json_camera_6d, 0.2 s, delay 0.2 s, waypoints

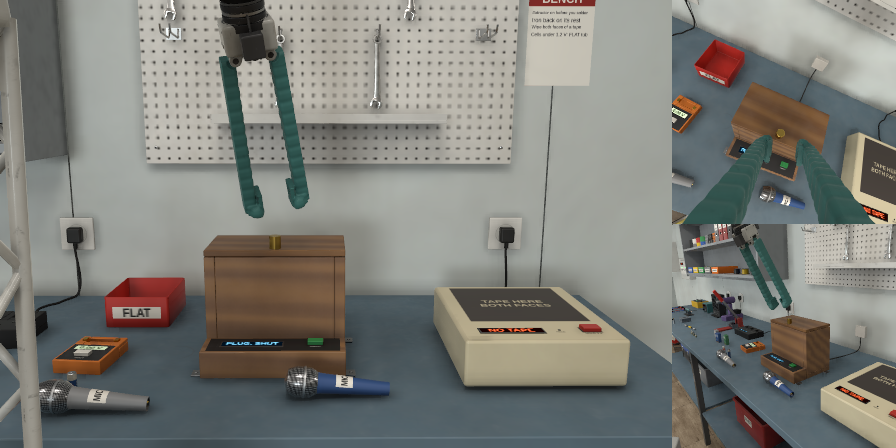R -105 -47 1059, 9 82 57, 95 -23 19, 48. Camera 471, 0 -98 -18
{"arm": {"position": [-0.105, -0.047, 1.059], "rotation": [-0.283, -0.529, 0.800, 0.955, -0.232, 0.185], "gripper": 0.048}}

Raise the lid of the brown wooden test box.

{"arm": {"position": [-0.111, -0.033, 1.097], "rotation": [-0.007, -0.647, 0.762, 1.000, 0.001, 0.011], "gripper": 0.048}}
